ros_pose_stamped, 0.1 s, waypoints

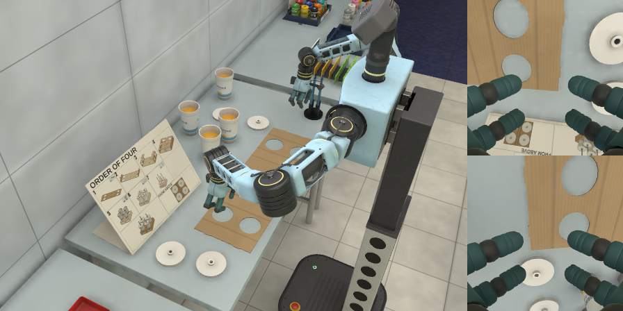R 381 -324 170, 0 14 -99, 0 99 14, 35, tips 19 -25 110, 19 26 111, -19 26 111, -19 -26 111. L 382 334 183, 0 -13 -99, 0 99 -13, 36, tips 19 26 110, 19 -27 111, -19 -27 111, -19 27 111. Base. Camera -152 1249 1325, 36 -66 -66, -88 -48 0
right_pose: {position: {x: 0.3809, y: -0.3241, z: 0.1696}, orientation: {x: 0.002, y: -0.997, z: -0.071, w: 0.000}}
right_gripper: {position: 0.0345}
right_thumb: {thumb_x: 0.0186, thumb_y: -0.0249, thumb_z: 0.1096}
right_index: {index_x: 0.0186, index_y: 0.0258, index_z: 0.1107}
right_middle: {middle_x: -0.0186, middle_y: 0.0258, middle_z: 0.1107}
right_ring: {ring_x: -0.0186, ring_y: -0.0258, ring_z: 0.1107}
left_pose: {position: {x: 0.3816, y: 0.3335, z: 0.1834}, orientation: {x: 0.000, y: 0.998, z: -0.064, w: 0.000}}
left_gripper: {position: 0.0365}
left_thumb: {thumb_x: 0.0186, thumb_y: 0.0260, thumb_z: 0.1103}
left_index: {index_x: 0.0186, index_y: -0.0267, index_z: 0.1111}
left_middle: {middle_x: -0.0186, middle_y: -0.0267, middle_z: 0.1111}
left_ring: {ring_x: -0.0186, ring_y: 0.0268, ring_z: 0.1111}
base: {forward: 0.0000, left: 0.0000, turn_left: 0.000}

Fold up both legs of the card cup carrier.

right_pose: {position: {x: 0.3807, y: -0.3239, z: 0.1266}, orientation: {x: 0.004, y: -0.999, z: -0.051, w: 0.001}}
right_gripper: {position: 0.0302}
right_thumb: {thumb_x: 0.0186, thumb_y: -0.0241, thumb_z: 0.1090}
right_index: {index_x: 0.0186, index_y: 0.0240, index_z: 0.1096}
right_middle: {middle_x: -0.0186, middle_y: 0.0240, middle_z: 0.1096}
right_ring: {ring_x: -0.0186, ring_y: -0.0240, ring_z: 0.1096}
left_pose: {position: {x: 0.3814, y: 0.3334, z: 0.1438}, orientation: {x: 0.000, y: 0.999, z: -0.045, w: 0.001}}
left_gripper: {position: 0.0314}
left_thumb: {thumb_x: 0.0186, thumb_y: 0.0232, thumb_z: 0.1082}
left_index: {index_x: 0.0186, index_y: -0.0229, index_z: 0.1095}
left_middle: {middle_x: -0.0186, middle_y: -0.0229, middle_z: 0.1095}
left_ring: {ring_x: -0.0186, ring_y: 0.0230, ring_z: 0.1095}
base: {forward: -0.0004, left: -0.0002, turn_left: 0.000}
